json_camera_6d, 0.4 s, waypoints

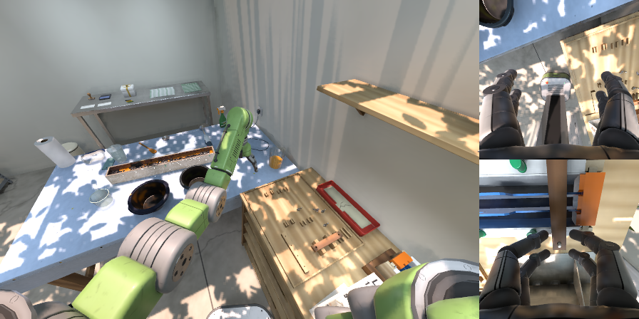R 672 540 418, 1 73 69, 40 63 -67, 31, tips 18 -24 146, 18 24 146, -18 24 147, -18 -24 147. L 2 38 749, 0 73 68, 100 -4 4, 126, tips 18 74 147, 18 -74 147, -18 -74 147, -18 74 147. Base. Camera 834, 0 -73 -68
{"right": {"position": [0.672, 0.540, 0.418], "rotation": [0.915, -0.280, 0.291, 0.404, 0.625, -0.668], "gripper": 0.031, "thumb": [0.018, -0.024, 0.146], "index": [0.018, 0.024, 0.146], "middle": [-0.018, 0.024, 0.147], "ring": [-0.018, -0.024, 0.147]}, "left": {"position": [0.002, 0.038, 0.749], "rotation": [-0.056, -0.682, 0.729, 0.998, -0.038, 0.041], "gripper": 0.126, "thumb": [0.018, 0.074, 0.147], "index": [0.018, -0.074, 0.147], "middle": [-0.018, -0.074, 0.147], "ring": [-0.018, 0.074, 0.147]}, "base": [0.000, 0.000, 0.000]}

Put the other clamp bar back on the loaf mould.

{"right": {"position": [0.667, 0.508, 0.414], "rotation": [0.966, -0.176, 0.191, 0.260, 0.661, -0.704], "gripper": 0.032, "thumb": [0.018, -0.024, 0.147], "index": [0.018, 0.024, 0.147], "middle": [-0.018, 0.024, 0.147], "ring": [-0.018, -0.023, 0.147]}, "left": {"position": [0.001, 0.038, 0.749], "rotation": [-0.056, -0.683, 0.729, 0.998, -0.039, 0.040], "gripper": 0.126, "thumb": [0.018, 0.074, 0.147], "index": [0.018, -0.074, 0.147], "middle": [-0.018, -0.074, 0.147], "ring": [-0.018, 0.074, 0.147]}, "base": [0.000, 0.000, 0.000]}
